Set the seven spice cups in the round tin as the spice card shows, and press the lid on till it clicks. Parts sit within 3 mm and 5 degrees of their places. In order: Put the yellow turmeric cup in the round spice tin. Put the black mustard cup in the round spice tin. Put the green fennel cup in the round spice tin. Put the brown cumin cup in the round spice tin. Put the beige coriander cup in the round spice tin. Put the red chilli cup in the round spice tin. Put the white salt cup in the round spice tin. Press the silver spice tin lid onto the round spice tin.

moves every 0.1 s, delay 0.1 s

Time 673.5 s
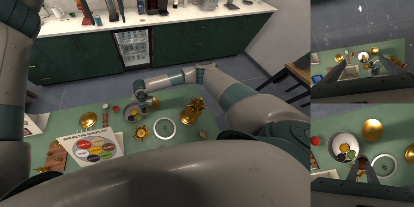C560 R478675337501600499599499487028e560592347 L445558396500600500598500520128e409525326 E488560

R476525526
R481528520
R487529514
R491528510
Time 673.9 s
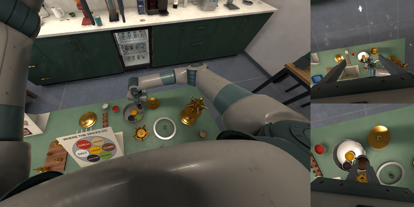C560 R469682348501600499599499487028e551594345 L445558395500600500598500520128e409525326 E488560

R495525506
R498521503
R500515501
R500510500
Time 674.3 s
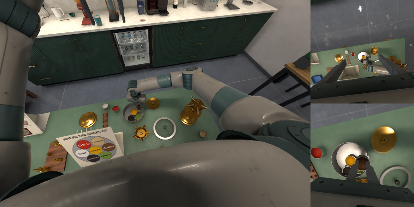C560 R466691350500600499599499487028e547598343 L445558395500600500598500520128e409525326 E488560

R500505499
hold
hold
hold
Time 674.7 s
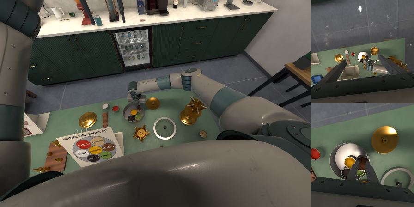C560 R466694351500600500599500487028e546599342 L445558395500600500598500520128e409525326 E488560

hold
R501499499
hold
R502499499
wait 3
R500500499
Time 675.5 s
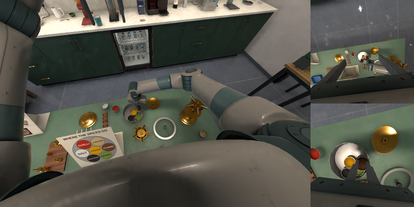C560 R467694351500600500599500487028e547599342 L445558395500600500598500520128e409525326 E488560

R500501499
R501505498
R501508498
R501512498
R500515499
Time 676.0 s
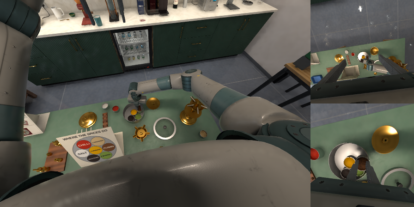C560 R467696350500600499599500487028e546600341 L445558395500600500598500520128e409525326 E488560

R500517499
R501518499
R501517499
R501515500
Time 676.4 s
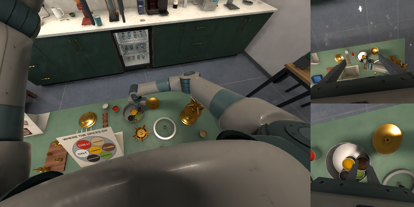C560 R467701350500600499599500487028e545603340 L445558395500600500598500520128e409525326 E488560

R500512500
R499510499
R499507498
R500505498
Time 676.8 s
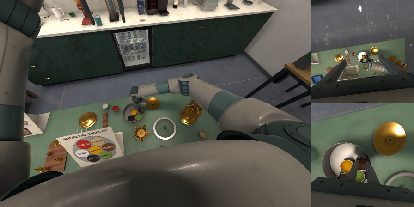C560 R467706351500600499599500487028e544605339 L445558395500600500598500520128e409525326 E488560

hold
hold
hold
R500501499500500500490
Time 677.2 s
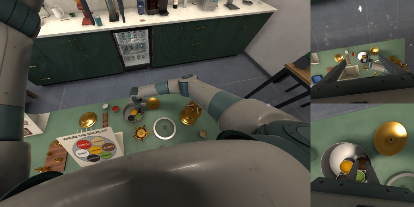C560 R466707351500600500599500487028e543605338 L444558396500600500598500520128e409525326 E488560

hold
R500501499500500500496
hold
hold
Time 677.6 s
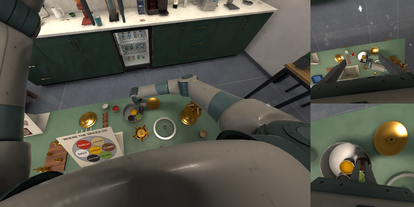C560 R466707350500600499599500487016e543605338 L445558396500600500598500520128e409525326 E488560

R501496498
R501493499
R501487500
R500481500
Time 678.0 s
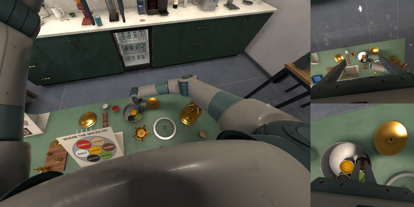C560 R466706350500600500599500487016e544605339 L445558395500600500598500520128e409525326 E488560

R500475500
R500470499
R501471500
R502474499
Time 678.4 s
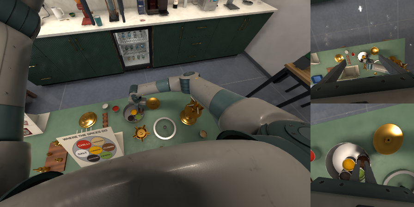C560 R466700351500600500599500487016e545602341 L445558395500600500598500520128e409525326 E488560

R501480499
R501485499
R501491499
R501495499
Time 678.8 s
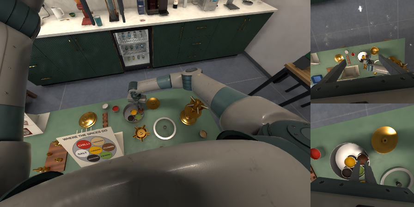C560 R466693351500600500599500487016e547598343 L445558395500600500598500520128e409525326 E488560

hold
hold
hold
R503497496
R506495492
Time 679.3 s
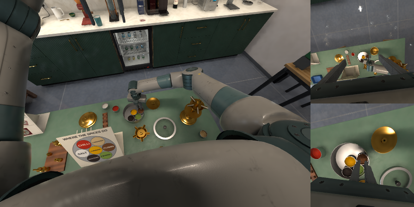C560 R467692351500600500599500487016e547598343 L445558395500600500598500520128e409525326 E488560

R511492486
R515490481
R521485475
R527481470
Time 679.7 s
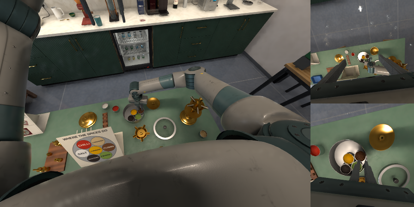C560 R471689345500600500599500487016e552597344 L445558395500600500598500520128e409525326 E488560

R534477464
R540475459
R543475454
R545476452
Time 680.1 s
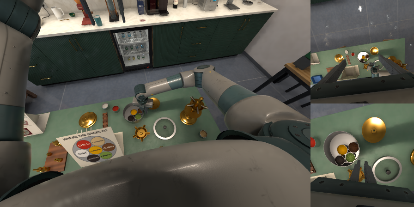C560 R482681333500600500599500487016e564595345 L445558395500600500598500520128e409525326 E488560

R547479451
R549481452
R551484453
R553487454
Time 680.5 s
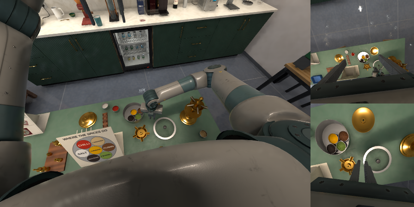C560 R495676320500600500599501487016e574594344 L444558396500600500598500520128e409525326 E488560

R556491455
R559496456
R561501459
R561505463500498499500
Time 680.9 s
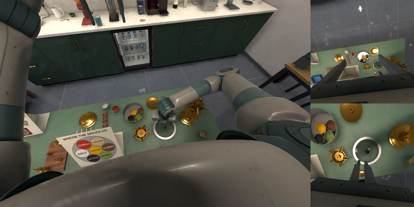C560 R513673306500600500599500487016e588595339 L444558396500600500598500520128e409525326 E488560

R562512467500495499500
R562517471500492499500
R563519474500491500500
R563519477500490500500
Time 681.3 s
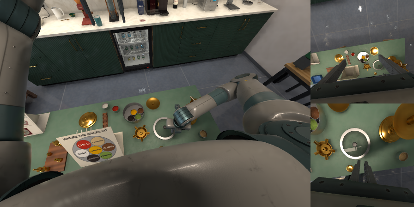C560 R533677296500600500600500492016e607596330 L444558396500600500598500520128e409525326 E488560

R564519482499489500500
R564520487500489499500
R566520493500489499500
R566520497500489500500
